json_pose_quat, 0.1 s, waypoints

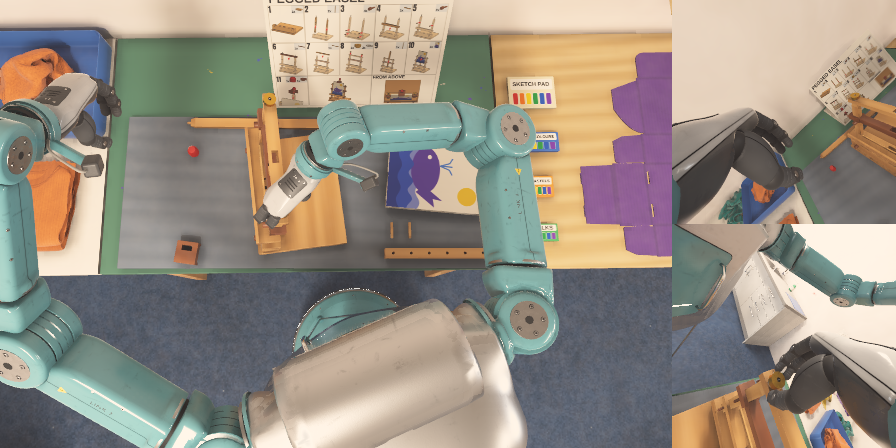R 384 34 333, 6 20 -98, -31 93 17, 27, tips 14 26 124, 24 69 126, 6 67 125. L 561 223 508, 0 0 -100, -91 42 0, 33, tips 15 -23 125, 24 -70 125, 7 -71 126. Base. Camera 188 13 1154, 16 -7 -98, -38 -93 0
{"right": {"position": [0.384, 0.034, 0.333], "rotation": [0.044, -0.156, 0.982, 0.096], "gripper": 0.027, "thumb": [0.014, 0.026, 0.124], "index": [0.024, 0.069, 0.126], "middle": [0.006, 0.067, 0.125]}, "left": {"position": [0.561, 0.223, 0.508], "rotation": [0.001, -0.537, 0.844, 0.001], "gripper": 0.033, "thumb": [0.015, -0.023, 0.125], "index": [0.024, -0.070, 0.125], "middle": [0.007, -0.071, 0.126]}, "base": [0.000, 0.000, 0.000]}

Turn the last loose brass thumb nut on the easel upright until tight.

{"right": {"position": [0.385, 0.035, 0.333], "rotation": [0.066, -0.369, 0.924, 0.081], "gripper": 0.031, "thumb": [0.014, 0.023, 0.124], "index": [0.024, 0.071, 0.126], "middle": [0.006, 0.069, 0.125]}, "left": {"position": [0.560, 0.223, 0.507], "thumb": [0.016, -0.023, 0.125], "index": [0.024, -0.071, 0.125]}}
